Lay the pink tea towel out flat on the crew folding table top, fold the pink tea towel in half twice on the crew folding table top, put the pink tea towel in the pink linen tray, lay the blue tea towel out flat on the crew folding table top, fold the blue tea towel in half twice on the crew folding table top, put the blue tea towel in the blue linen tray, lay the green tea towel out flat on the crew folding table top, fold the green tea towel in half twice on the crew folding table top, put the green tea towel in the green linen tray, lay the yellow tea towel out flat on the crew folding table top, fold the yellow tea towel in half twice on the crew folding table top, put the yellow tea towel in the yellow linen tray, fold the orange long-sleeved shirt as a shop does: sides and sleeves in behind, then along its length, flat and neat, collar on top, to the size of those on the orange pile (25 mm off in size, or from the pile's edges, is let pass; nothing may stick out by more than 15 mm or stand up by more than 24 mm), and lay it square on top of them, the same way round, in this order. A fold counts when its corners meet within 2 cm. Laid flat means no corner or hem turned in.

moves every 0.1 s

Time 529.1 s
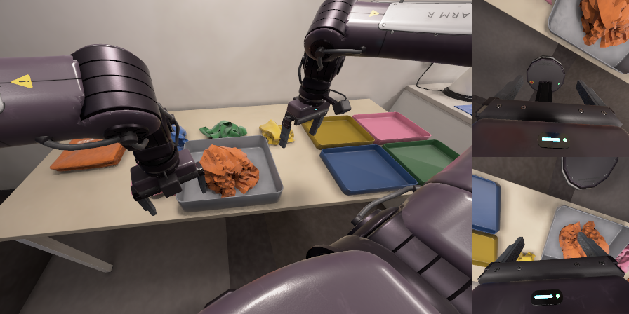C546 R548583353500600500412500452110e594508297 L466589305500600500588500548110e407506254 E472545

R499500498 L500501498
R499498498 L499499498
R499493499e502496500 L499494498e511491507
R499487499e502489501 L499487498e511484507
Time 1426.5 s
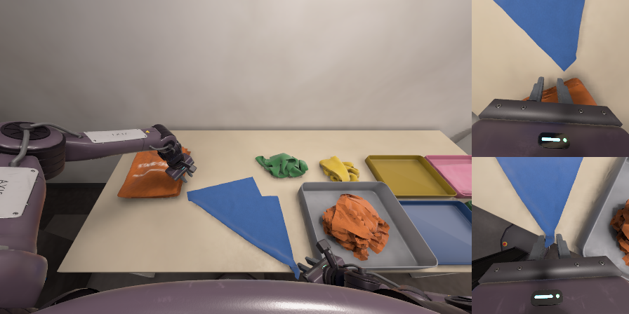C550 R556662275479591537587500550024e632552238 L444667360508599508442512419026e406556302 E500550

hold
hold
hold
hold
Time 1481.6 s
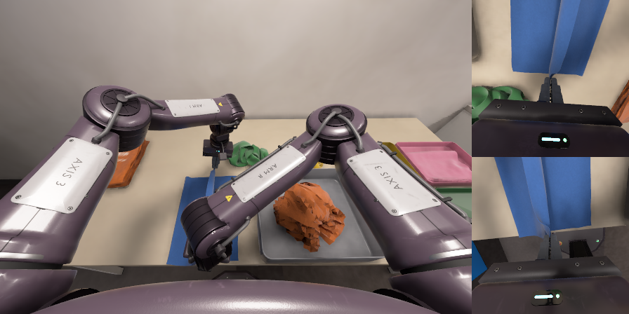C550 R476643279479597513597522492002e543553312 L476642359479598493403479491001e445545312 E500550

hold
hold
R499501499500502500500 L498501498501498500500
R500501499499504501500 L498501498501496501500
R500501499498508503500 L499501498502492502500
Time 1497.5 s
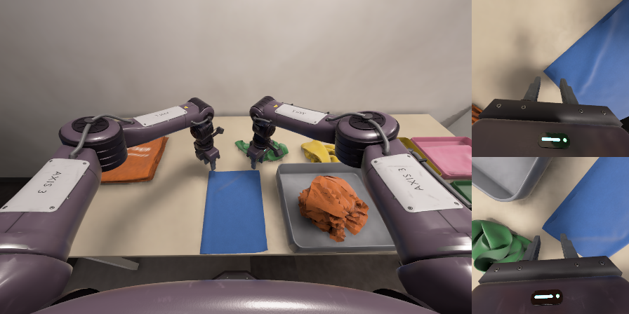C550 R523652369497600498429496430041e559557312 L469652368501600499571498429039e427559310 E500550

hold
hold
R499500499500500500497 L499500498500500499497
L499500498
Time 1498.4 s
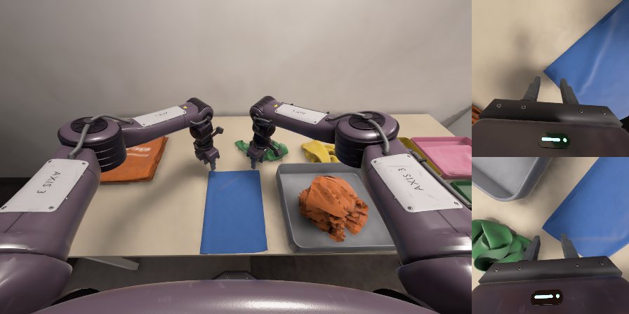C550 R523652369497600498429496429042e559557312 L469652368502600499571498429040e427559310 E500550

R500516500 L497514498501500501500
R500521501500500500504 L496519499
R501523500 L496522498
R501522500 L496522498
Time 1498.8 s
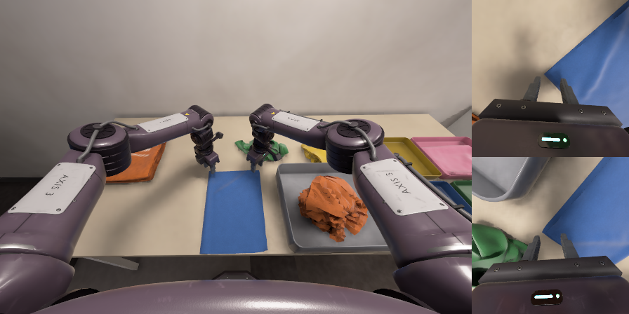C550 R523659369497600497429496429042e556562311 L468659368501600499571499429040e428563310 E500550

R501519500 L497519498
R499515499500500500504 L498515498
R499511499500500500497 L498511498
R499509499 L498509498
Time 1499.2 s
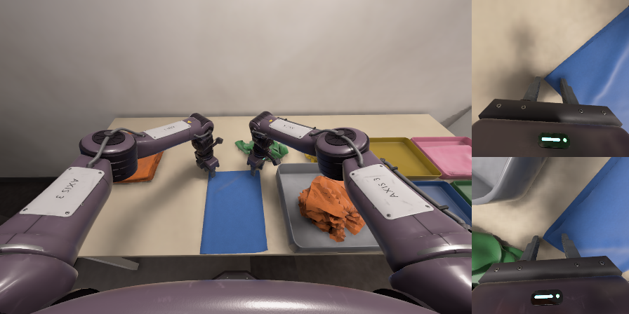C550 R524667369497600497429496429046e552567310 L467667367501600499571499429040e431567309 E500550

R499506499 L499506499
R499505499 L499504499
hold
hold
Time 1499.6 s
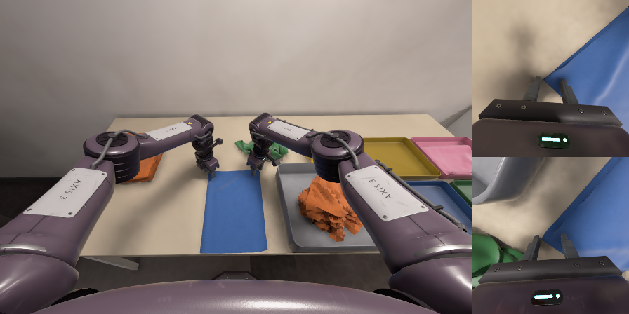C550 R523668370497600497429496430043e551568311 L467668368501600499571499429040e432568310 E500550

hold
hold
R499505499500500499494 L499504499500500500493
hold
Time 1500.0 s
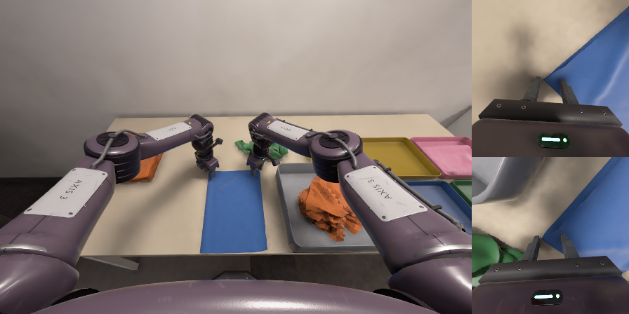C550 R523668370497600497429496430043e550568311 L467668368501600499571498429040e432568310 E500550

L499504499501500501500
R499505499500500500504
hold
hold
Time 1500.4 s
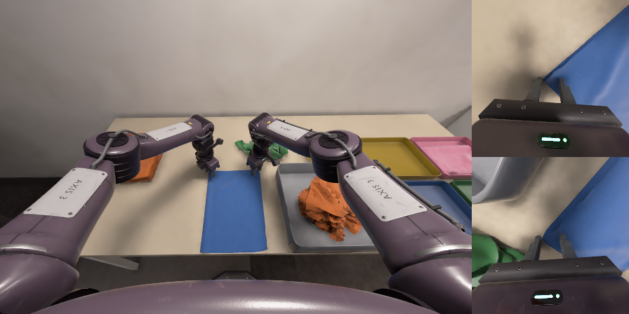C550 R523668370496600497429495429037e550568311 L468668368501600500570499429033e432568310 E500550

R500505499501500499493 L498504499500500500494
R499505499 L498504498
R499505498500500499490 L498504498500500501494
R498505498 L498504498
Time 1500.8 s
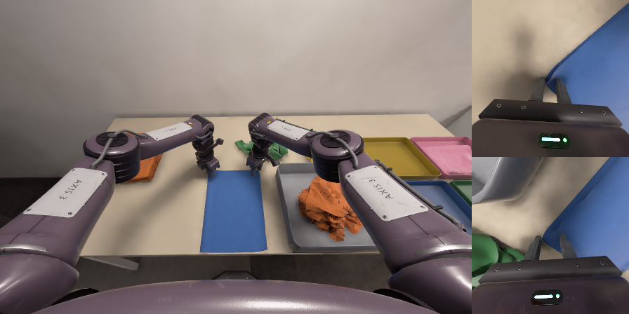C550 R523668370497600497429495430035e551568311 L468668368501600499570498429022e431568310 E500550

R498506497 L498504498501500501494
R499506498501500499490 L499504497
R499506498501500499490 L498504497500499501494
R501506499500501499492 L498504497
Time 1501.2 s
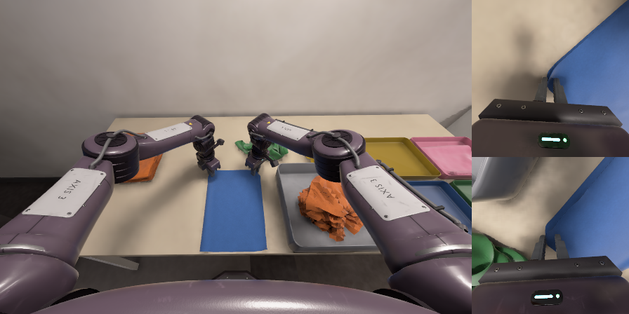C550 R522668369496600497429495429019e551567311 L469668367501600500571499429012e431568310 E500550

R501506498500501499491 L498504497500500501496
R501506498500500498495 L498504497
R501506498500500498494 L498504497
R500506497
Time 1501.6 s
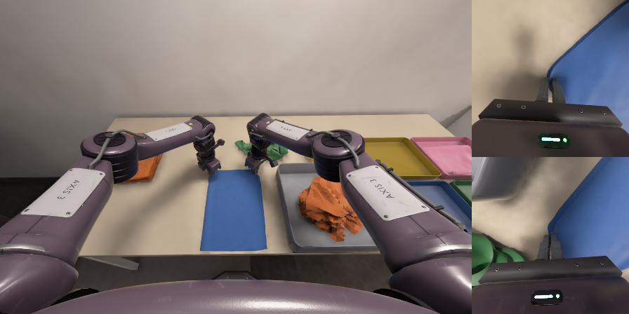C550 R521668369497600497429496430004e551567311 L469668367501600500571499429007e431568310 E500550

R499506496 L499504496
R499506495
L499504496
hold
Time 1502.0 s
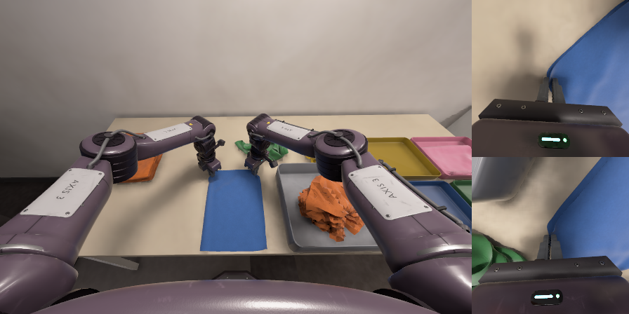C550 R521668368497600497429496430003e552567311 L470668366501600500571500429006e430568310 E500550

L498504497499500500495
hold
hold
hold
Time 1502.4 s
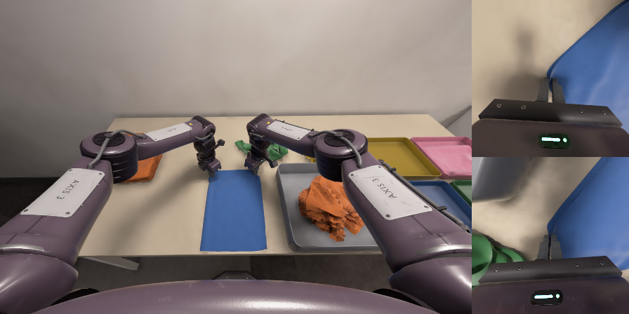C550 R521668368497600498429496430003e552567311 L470668366501600500571499429005e430568310 E500550

hold
L498504497
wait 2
R500504496500499500500 L497503497500501500500
R500502496501499501500 L497501497501501499500
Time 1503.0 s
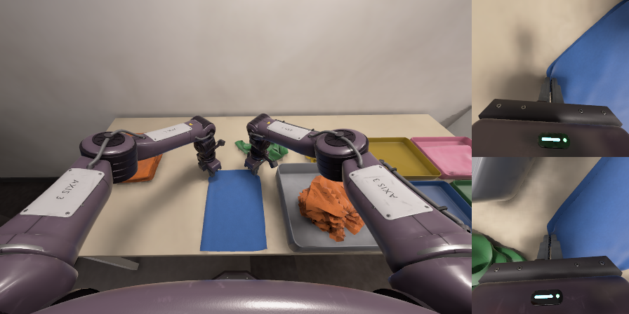C550 R521668368497600498429496429003e553567311 L470668366501600500570499429002e430568309 E500550

R501498497502498501500 L497497497501502498500
R501494497502496502500 L498493497502504497500
R500489497503495503500e527488500 L499490496502504496500
R500486495504495504500 L499488495503505495500e487490499
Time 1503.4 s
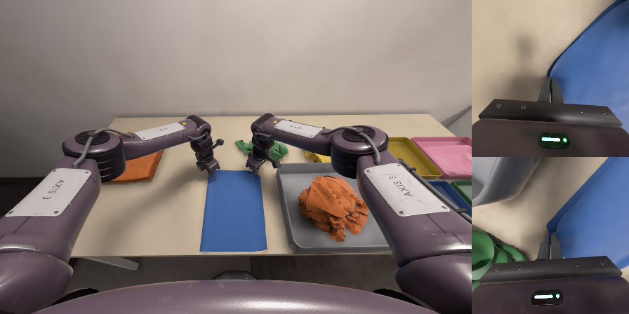C550 R522665367494600501433497426003e562563310 L470664364506600502567498426002e423566308 E500550

R500485492505494506500 L498487493504507493500
R500485490506492507500 L498485490505509492500
R500486486507490509500 L498486486506510491500
R499485485507489510500 L498484485507511489500
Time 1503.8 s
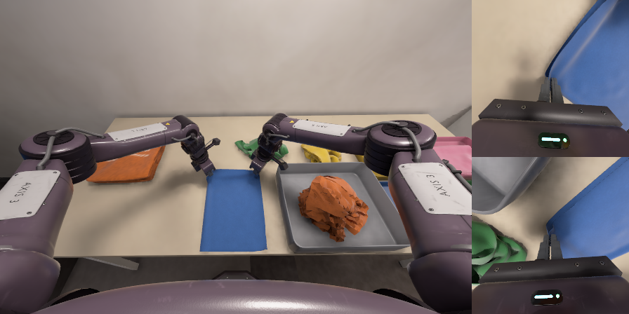C550 R522659363482598509443497418003e578559307 L469658361517598508556497417002e409562304 E500550

R499484484507488510500 L498484484508511489500
R500483483508488510500 L498484482508512490500
R500485480508489508500 L499484479508512491500
R500486477509490507500 L499484476509511493500
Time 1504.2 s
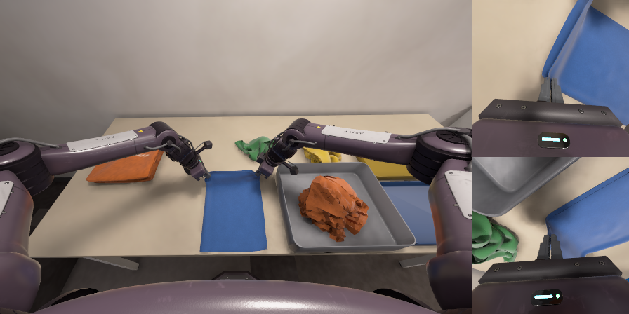C550 R522651356467593515458500409003e595557299 L469651353534593516541500409002e393561294 E500550

R499486475509490505500 L499486475509510495500
R500486474510490504500 L499486474509510495500
R500486474510490504500 L498487474510510496500
R500486473509490504500 L498487473510510496500e483494480
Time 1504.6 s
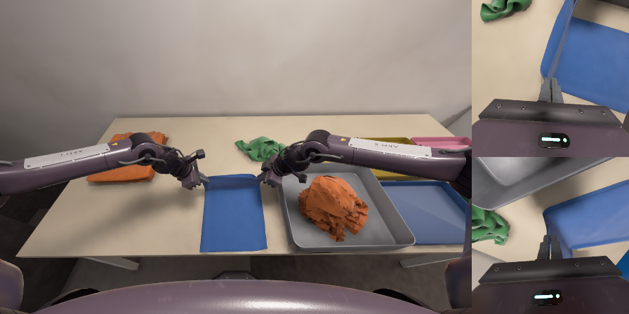C550 R522644345457587523472512405003e607556289 L469644342543587523527512404002e381559282 E500550

R500486473509490504500e526495470 L499487472510510496500e485493480
R500487474510490503500 L499487472510510496500
R499488474510489502500 L498489472509510497500
R498492473509489501500 L497493474509511499500
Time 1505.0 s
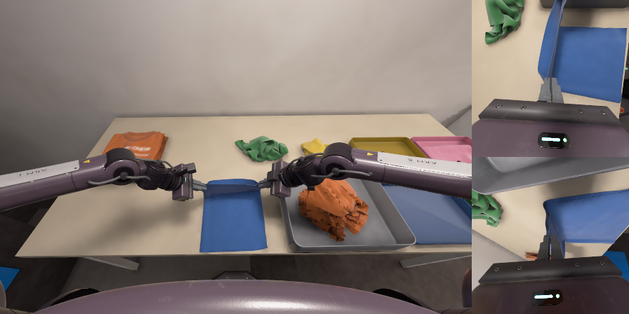C550 R522638335450582528484523404003e616554279 L469638332550582528515524404002e373557270 E500550

R498499476509489497500 L498500477509511502500
R499506479508489494500 L498506480508512506500
R499510481508488491500 L498510481508512509500
R499511481508488490500 L498512481508512510500
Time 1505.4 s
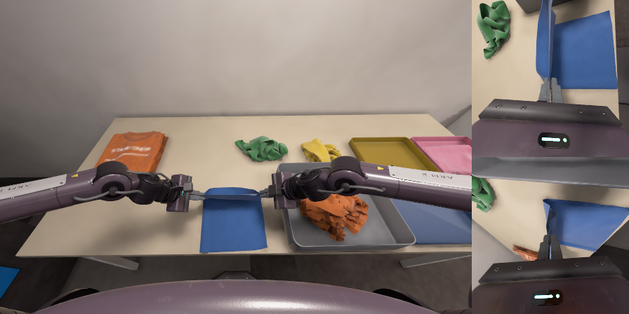C550 R522639324450581530506538408003e618554275 L469639322550581530494538408002e371557265 E500550

R498512481508489490500 L499512480509511510500
R498512481508489489500 L499511481509511510500
R499512481508488489500 L499512480508512510500
R499512482507488490500e502499497 L499512481507512510500
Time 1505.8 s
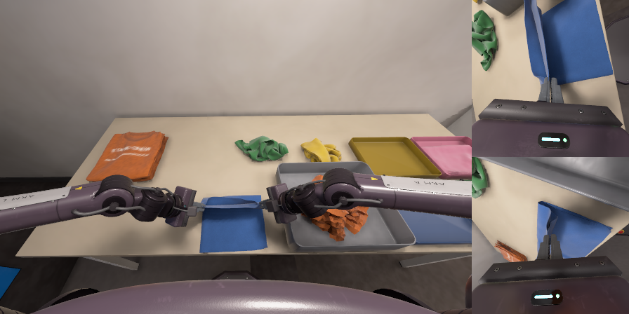C550 R522644316458585532528546416003e617556276 L469643314543584532472546416002e371558265 E500550

R499514482506490489500 L499514482506511510500
R498514482504491489500 L499515482504510511500
R497517480501491488500 L499517481502508512500e516506531
R497517481500492487500 L500518481500507512500e520506537
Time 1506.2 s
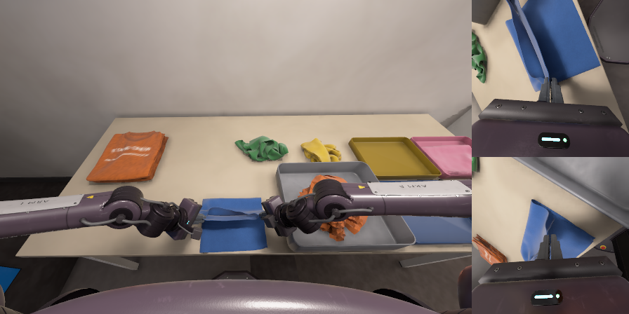C550 R522650308467589532548545424003e613558283 L470649306533589532452545425002e374560270 E500550

R498516483499493488500 L499519482499507511500e523508537
R499515484499494489500 L498518483499507511500
R499510487499496492500 L497513487499505508500
R499506491499497495500 L498508491499503505500
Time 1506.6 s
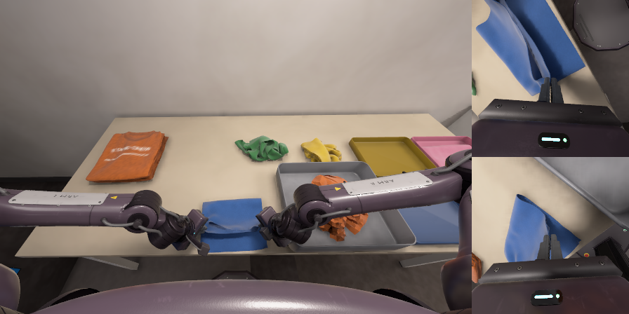C550 R522655302478593529560536429003e604560292 L470655300523593529440537429002e380563280 E500550

R499503496500499497500 L498505494
hold
R498500499
hold
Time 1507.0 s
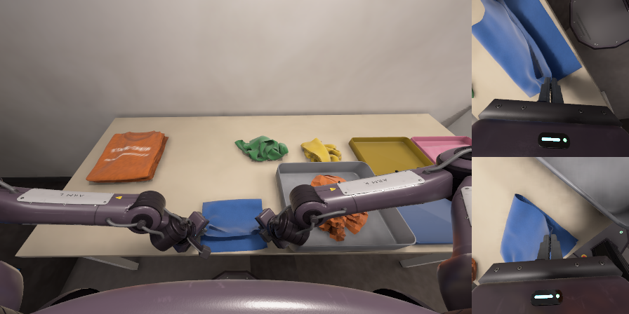C550 R522656301480594528562534429003e603560293 L470656298520594528438534430002e381563282 E500550

hold
hold
L497503499
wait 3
R499502498500499499500 L498503498
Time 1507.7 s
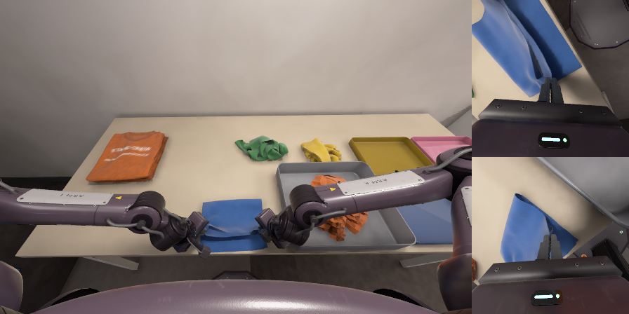C550 R522656301480594528562534429003e603560293 L470656298520594528438534430002e381563281 E500550

R499503497499499499500 L498504496499500501500
R498505494498499498500 L498507492498501502500
R498506491497499496500 L497509490497501503500
R498507490496498496500 L497510488496501504500
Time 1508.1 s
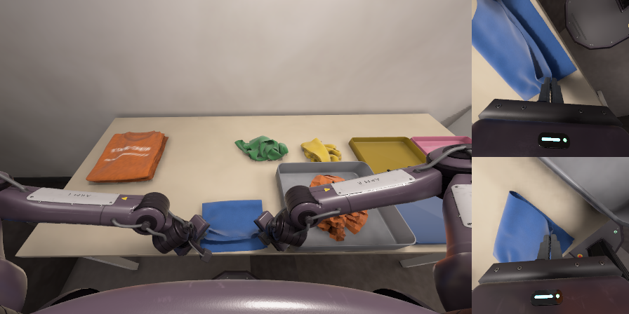C550 R522658298483596524565529430003e600561295 L470659295517595524436530429002e383565284 E500550

R498508490496498496500 L497511488496502504500
R499509488496498495500 L498511487496502504500
R499508488496498495500 L497510487496501504500
R498507489496498496500 L497510488496501504500
